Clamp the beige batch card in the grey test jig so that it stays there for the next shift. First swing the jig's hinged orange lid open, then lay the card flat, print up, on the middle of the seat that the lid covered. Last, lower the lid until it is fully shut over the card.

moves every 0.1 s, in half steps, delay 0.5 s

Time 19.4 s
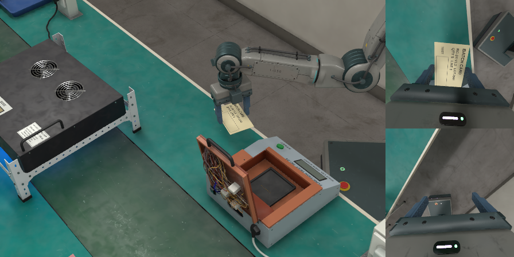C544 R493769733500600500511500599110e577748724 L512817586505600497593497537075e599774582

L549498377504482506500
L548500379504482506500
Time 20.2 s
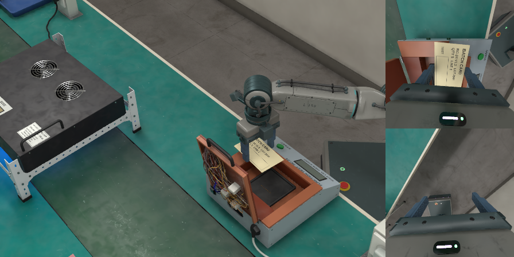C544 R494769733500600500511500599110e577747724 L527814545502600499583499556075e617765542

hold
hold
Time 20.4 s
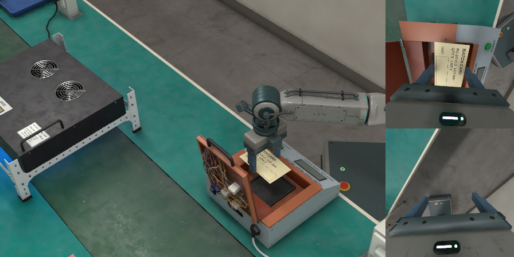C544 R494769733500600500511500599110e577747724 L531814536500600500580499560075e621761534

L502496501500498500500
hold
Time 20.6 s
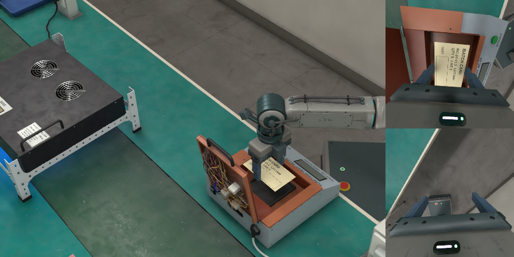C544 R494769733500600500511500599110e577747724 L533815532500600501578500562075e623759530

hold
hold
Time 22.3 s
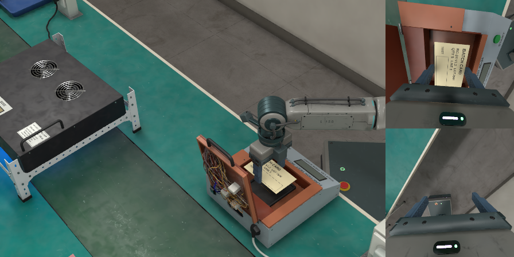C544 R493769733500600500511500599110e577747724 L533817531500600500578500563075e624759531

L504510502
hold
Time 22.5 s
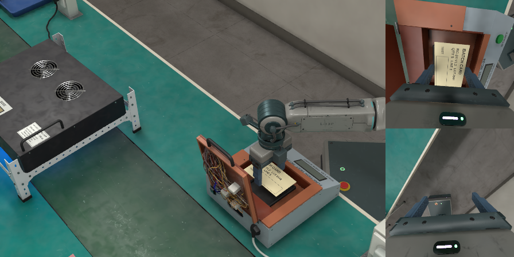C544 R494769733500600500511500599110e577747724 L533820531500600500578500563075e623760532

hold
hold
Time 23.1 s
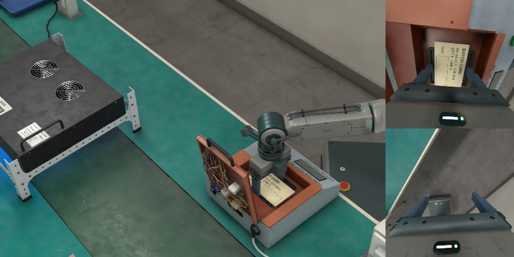C544 R494769733500600500511500599110e577747724 L533830532500600500578500563084e623763537

L502444501
L502418501
L501392503497500501500
L498374499496500505493
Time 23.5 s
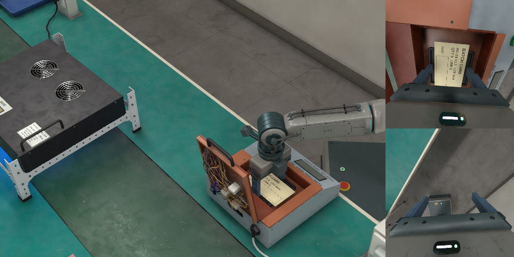C544 R493769733500600500511500599110e577747724 L533830532500600500578500563084e623764537

L493366495492500508500
L486364487489500510479
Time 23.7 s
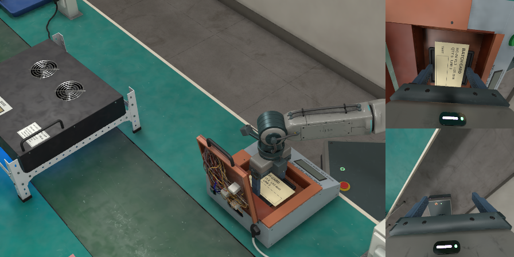C544 R493769733500600500511500599110e577747724 L533829532500600500578500563084e623763536

L474366480488500512500
L464368473487500514466
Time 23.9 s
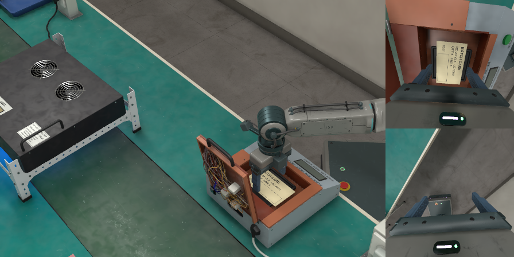C544 R493769733500600500511500599110e577747724 L533823532500600500578500563084e624761533

L456372466487502516500
L451374461487502516487
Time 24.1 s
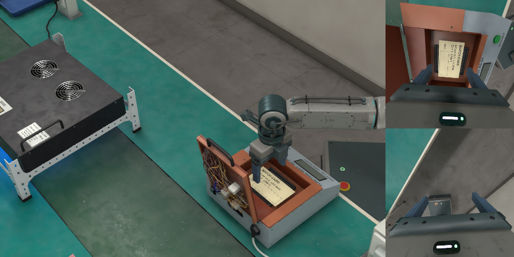C544 R493769733500600500511500599110e577747724 L532813531499600499578502563084e624758529

L449376458487502516500
L444378454488500517497
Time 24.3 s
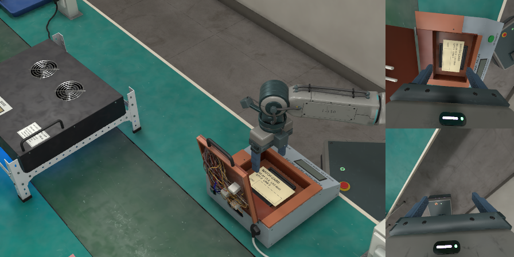C544 R494769733500600500511500599110e577747724 L531802530496600496578506563084e624753524

L439384449488500519500
L433392444488500519500
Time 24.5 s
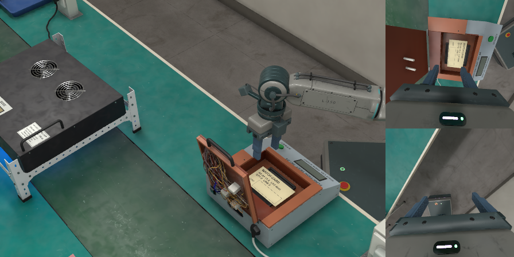C544 R494769733500600500511500599110e577747724 L528791528492599492577511562050e622748520

L423414436487500516500
L419440430489498515500
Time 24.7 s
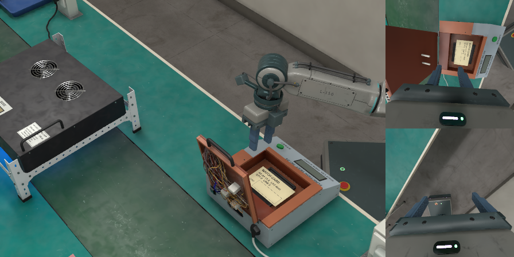C544 R493769733500600500511500599110e577747724 L524781525487599489577517561037e619744517

L429488438491498511500
L446530454
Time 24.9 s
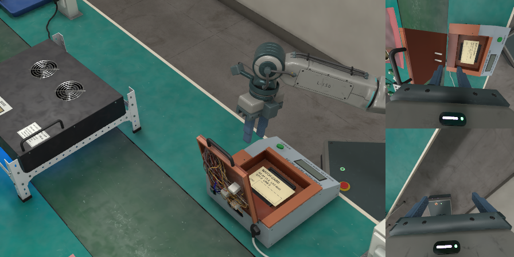C544 R493769733500600500511500599110e577747724 L519771521483597485576523560034e616740516

L466552472496500505500
L482550486498500504474
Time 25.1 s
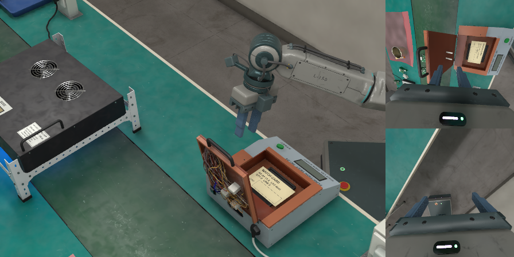C544 R494769733500600500511500599110e577747724 L514762517478596482575529559034e612737515

L492532492
hold
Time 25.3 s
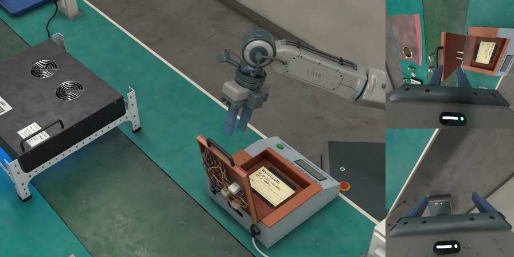C544 R494769733500600500511500599110e577747724 L507756511474594479574534559034e606736517

L502504501
hold
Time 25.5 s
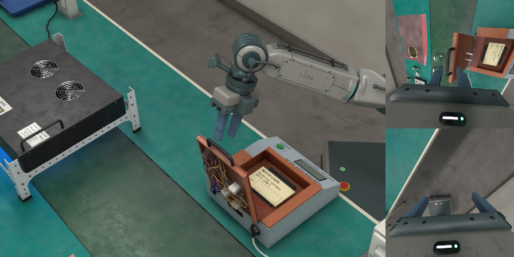C544 R493769733500600500511500599110e577747724 L501757506472593477573536559034e602737519

hold
hold
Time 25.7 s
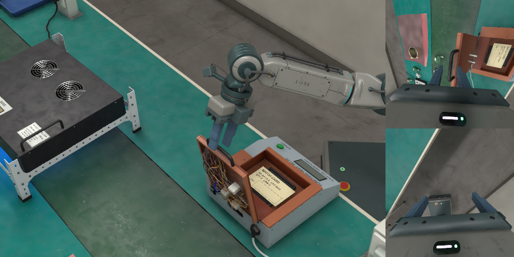C544 R493769733500600500511500599110e577748724 L499762504471593477572537558034e601739521

hold
L502498501498500499497
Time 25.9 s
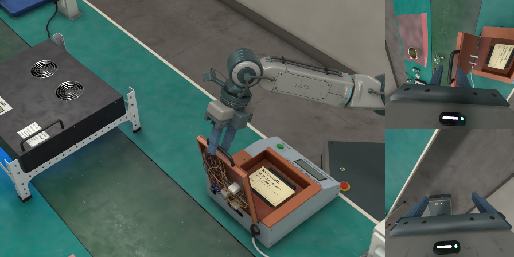C544 R494769733500600500511500599110e577748724 L499764504470593477572538558034e602740522

L502498501498500499506
hold
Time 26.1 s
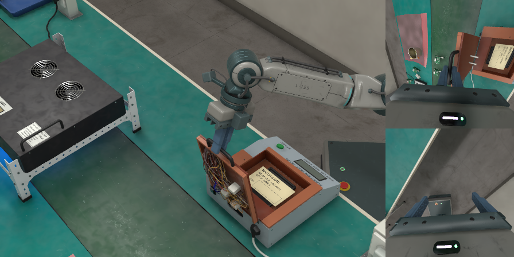C544 R494769733500600500511500599110e577748724 L499764504470593477572538558009e602740522

hold
L509496508497500501500
L521492518496500505500
L544490534494500508500
L566488553491500511500
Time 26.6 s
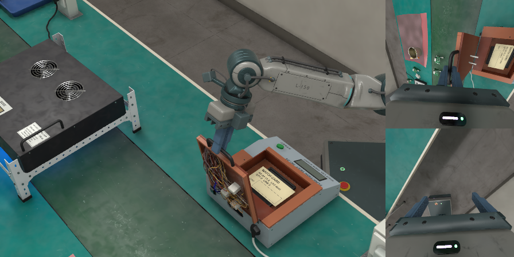C544 R494769733500600500511500599110e577747724 L499764504471593476572538558009e602740522

L589494571489500515500
L602502582487502516500
L607516586486502518500
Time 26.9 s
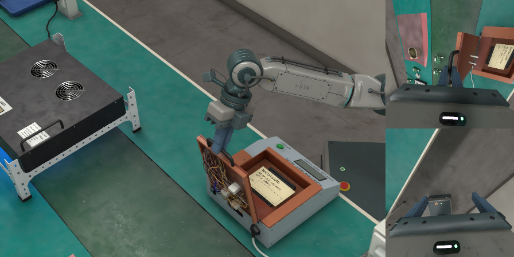C544 R493769733500600500511500599110e577747724 L499764504470592476572538558009e602740522

L607528586486502518500
L603540584486500518500
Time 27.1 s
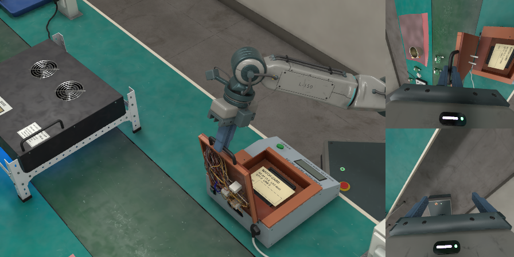C544 R493769733500600500511500599110e577747724 L501764506468591474571541558009e605740520

L600552581486500518500
L594564576486500518500
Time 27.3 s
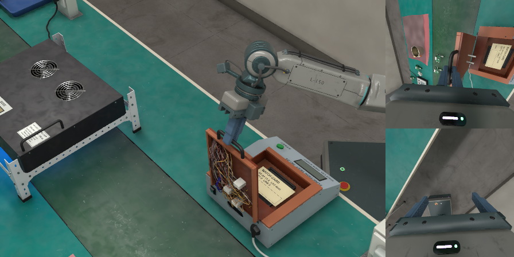C544 R493769733500600500511500599110e577748724 L507763511464589471569546556009e614738515

L589574571486500518500
L582584566485500520500
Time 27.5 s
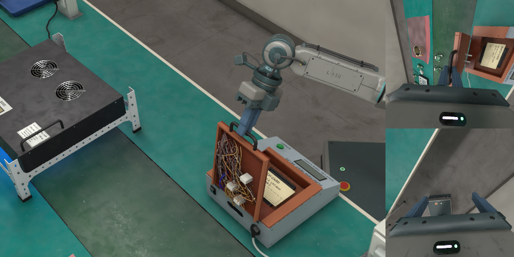C544 R494769733500600500511500599110e577748724 L516763518459585467566552554009e623735510

L576594561485500520500
L567602556484500521500
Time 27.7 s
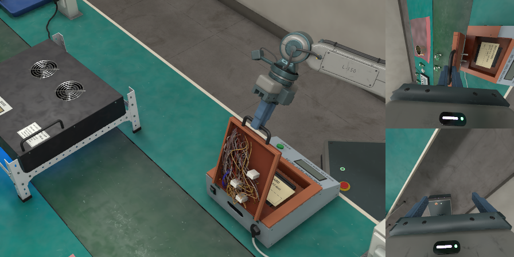C544 R494769733500600500511500599110e577747724 L524766525455581463563558551009e631732507

L561610551484500521500
L551614542484500521500
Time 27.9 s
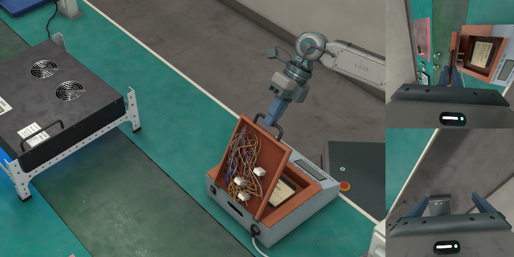C544 R494769733500600500511500599110e577747724 L532771531451577460560564548009e638735508

L542614534485500520500
L532604527488500517500
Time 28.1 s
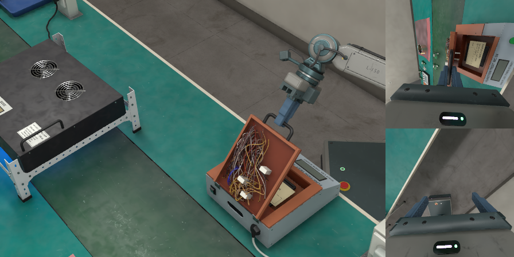C544 R494769733500600500511500599110e577747724 L540777537447573457557569545009e646745515

L522590519490500513500
L516576513493500512500
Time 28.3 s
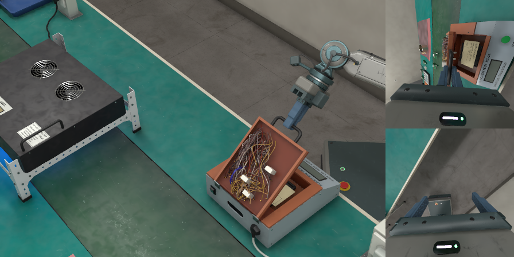C544 R494769733500600500511500599110e577747724 L546785542443567453553574542009e657756526

L511564509493500510500
L508550506496500509500
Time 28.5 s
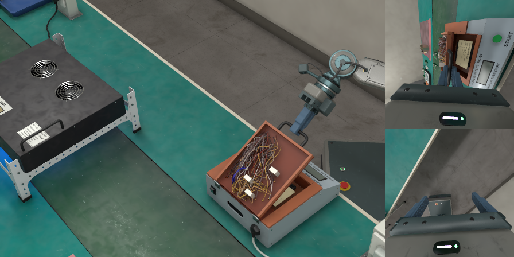C544 R494769733500600500511500599110e577747724 L550795545439561450548579538009e668764540

L505534504
L503520503498500504500
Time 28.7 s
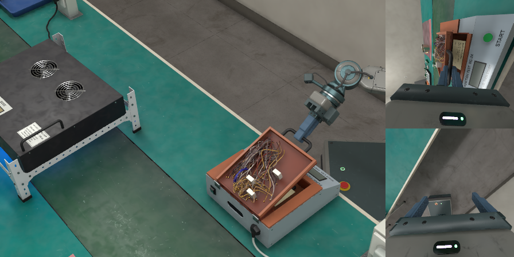C544 R494769734500600500511500599110e577747724 L553804548435556448544583534009e675769551

L504512502
L504508502
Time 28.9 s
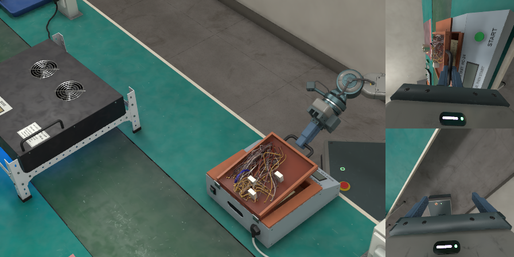C544 R494769733500600500511500599110e577747724 L554811549434552446541585532009e678771558

L504504502501500503500
L502504501
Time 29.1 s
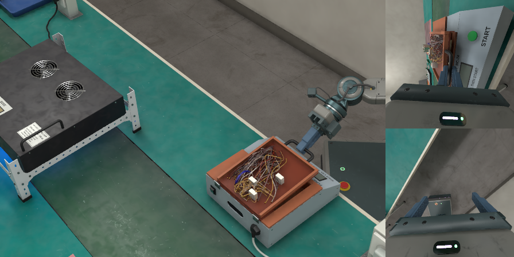C544 R493769733500600500511500599110e577747724 L555816549432549445539587530009e680772562

L502504501501500503523
hold
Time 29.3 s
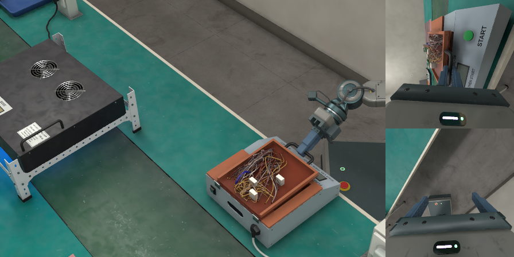C544 R493769733500600500511500599110e577747724 L555819549432548445538588530009e680773564

hold
hold
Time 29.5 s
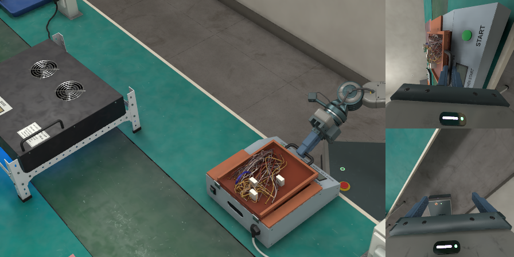C544 R493769733500600500511500599110e577747724 L555820550431548445538588529009e680773565

L502500501
hold
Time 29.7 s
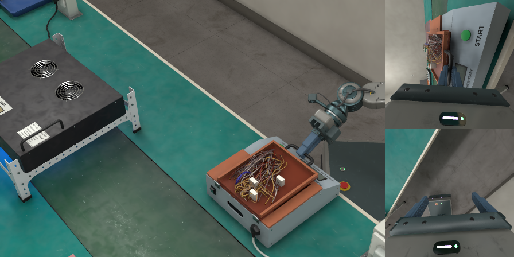C544 R493769733500600500511500599110e577747724 L555820550431547445537588529009e680773565

hold
hold
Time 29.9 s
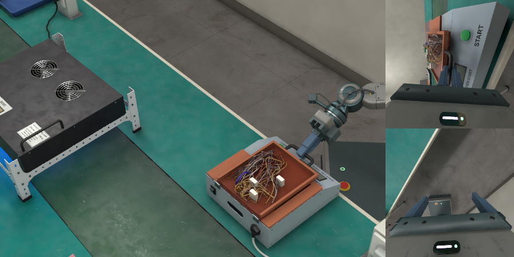C544 R494769733500600500511500599110e577747724 L555821550431547445537588529009e680773565

hold
hold
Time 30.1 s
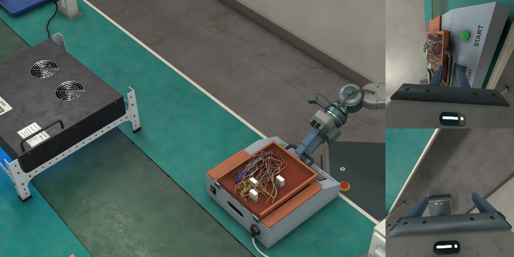C544 R494769733500600500511500599110e577747724 L555821550431547445537588529032e680773565

hold
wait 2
L503498499
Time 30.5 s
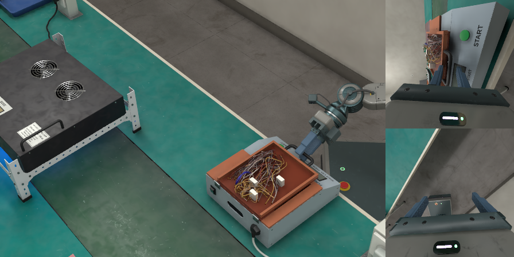C544 R494769733500600500511500599110e577747724 L555821550431547445537588530032e680773565

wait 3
L507492505
L514486513498498499505
L531474524
L544462534500500500533
L554440541
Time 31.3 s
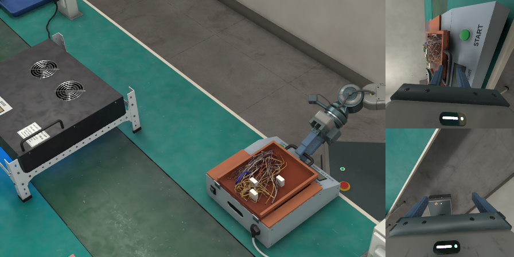C544 R494769733500600500511500599110e577747724 L555821549431547445537588530032e680773565

L555422544500500500540
L549416539499500502540
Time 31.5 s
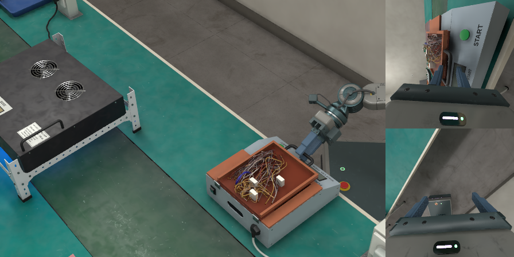C544 R493769733500600500511500599110e577747724 L556821550431547445537588530032e680773565

L537420529499500502540
L525436517499500502526
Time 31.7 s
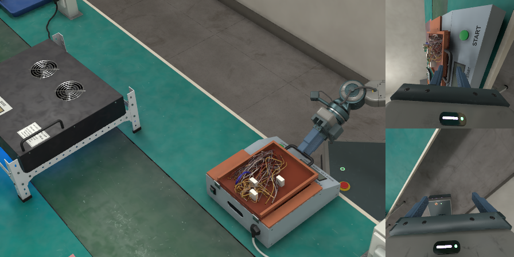C544 R493769733500600500511500599110e577747724 L558819552432547444537588529032e682773566

L515454511
L508474506
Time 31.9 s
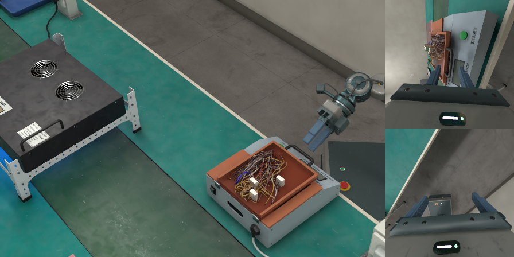C544 R493769733500600500511500599110e577747724 L563814555431547445537588530055e686771569

hold
hold
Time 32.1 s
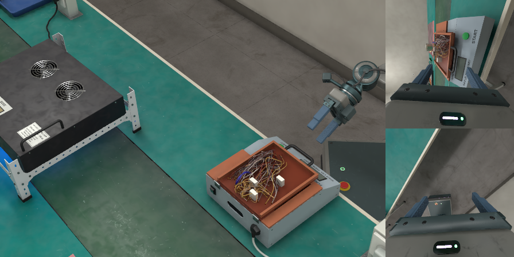C544 R494769733500600500511500599110e577747724 L567807559431547445537588529094e691769571

hold
hold
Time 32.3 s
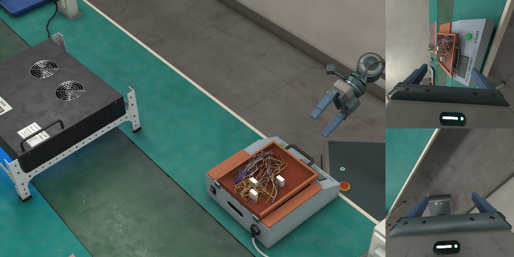C544 R494769733500600500511500599110e577747724 L569802560431547445537588529110e694768573

hold
hold
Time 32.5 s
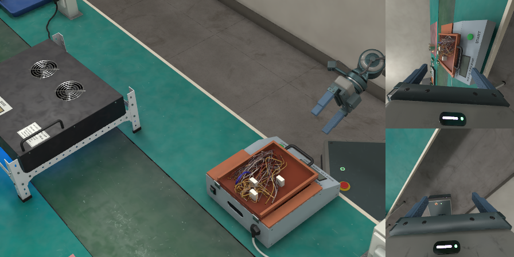C544 R493769733500600500511500599110e577747724 L569800561431547445536588529110e695768573

hold
hold
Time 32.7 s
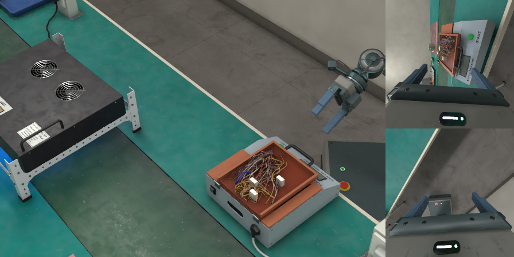C544 R493769733500600500511500599110e577747724 L569800561431547445536588529110e696768574

hold
hold
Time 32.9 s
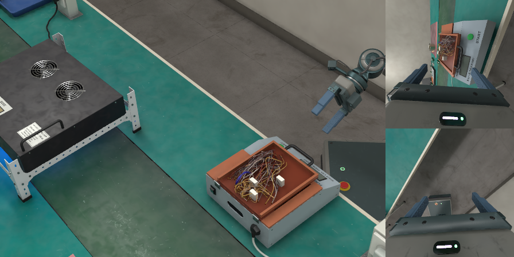C544 R494769733500600500511500599110e577747724 L569800561431547445536588529110e696768574

hold
hold
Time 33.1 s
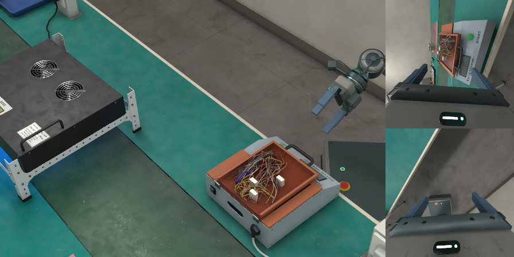C544 R493769733500600500511500599110e577747724 L569800561431547445536588529110e696768574

hold
